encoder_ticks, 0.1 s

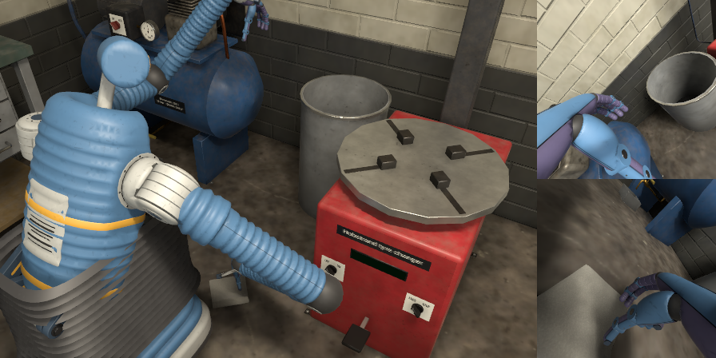R joints 55 49 -88 108 4 -34 48, 476 -152 39, -2 -2 -100, 72 70 -2, 56, tips 15 6 144, 24 77 142, 7 76 142, -9 32 70. L joints 109 8 -36 84 34 -115 39, 901 21 923, 0 0 -100, -100 0 0, 116, tips 15 27 139, 23 -111 142, 6 -111 142, -11 -112 137. Torso joints 29. Camera -512 -952 1584, 66 43 -62, 54 -84 -1
2677,2607,1046,3271,2088,1657,2596,56,15,6,144,24,77,142,7,76,142,-9,32,70,3294,2145,1634,3007,2431,734,2492,116,15,27,139,23,-111,142,6,-111,142,-11,-112,137,29

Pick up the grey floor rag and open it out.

2675,2611,1047,3263,2089,1667,2594,56,15,6,144,24,77,142,7,76,142,-9,32,70,3293,2145,1634,3007,2431,734,2492,116,15,27,139,23,-111,142,6,-111,142,-11,-112,137,29
